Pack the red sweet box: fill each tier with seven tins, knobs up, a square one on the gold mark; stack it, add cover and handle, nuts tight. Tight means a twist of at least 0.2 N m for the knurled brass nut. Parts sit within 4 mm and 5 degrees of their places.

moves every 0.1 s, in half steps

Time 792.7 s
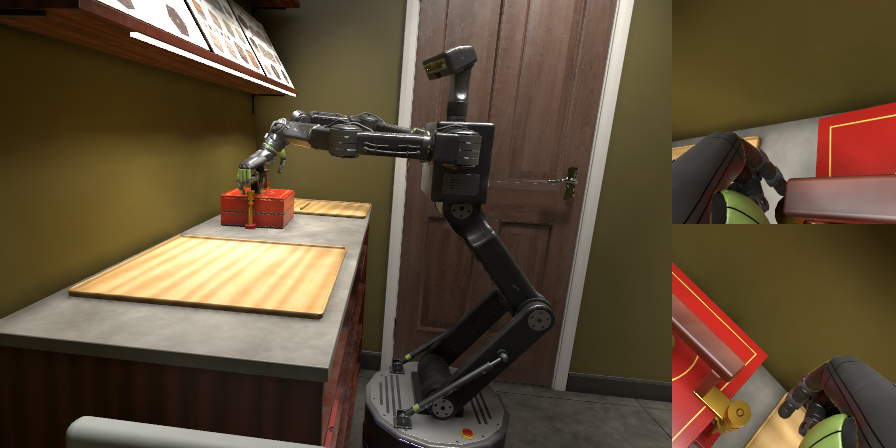C512 R438545663500600500400500491022t515521624i516573625m506543574r490540566l479539559e533499698 L429556595500600499589501546022t515479624i515428625m506457574r490459566l478461559e506511549

L502498498500500500500
hold
L504498497
hold
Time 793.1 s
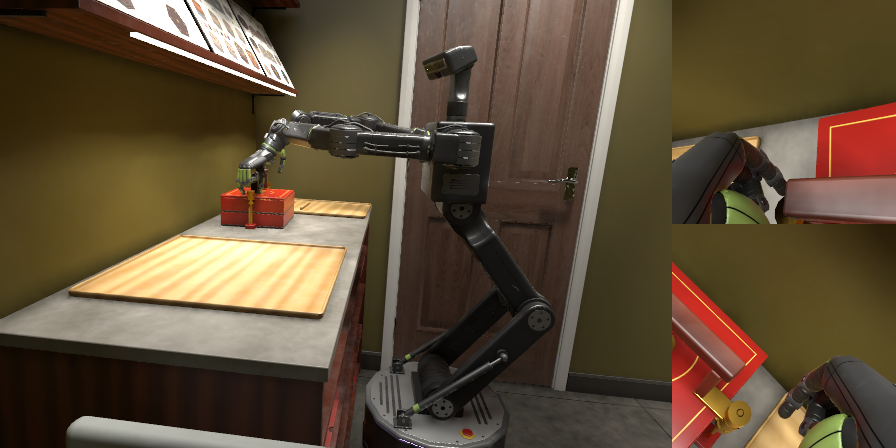C512 R438545663500600500400500491022t515521624i516573625m506543574r490540566l479539559e533499698 L429556595500600499589500546022t515479624i515428625m506457574r490459566l478461559e506511550

hold
Lt500495500i500504500
hold
Lt500495500i500504500
Lt499496500i499504500
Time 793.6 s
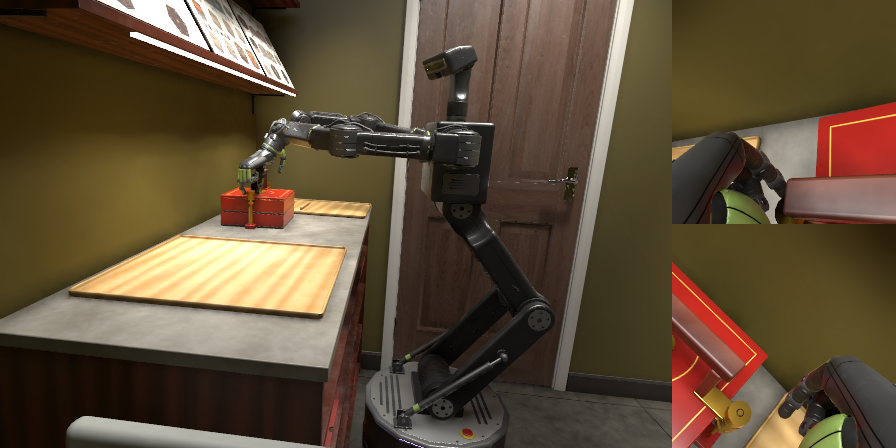C512 R438545663500600500400500491022t515521624i516573625m506543574r490540566l479539559e533499698 L429556595500600499589500546016t516474624i516431625m506457574r490459566l478461559e506511549

Lt499496500i499504500
Lt500496500i500505500
Lt500498500i500500499
Lt501495498i501507498
Lt501488496i502513496m500500497r500500497l501500498
Lt502483495i503518495
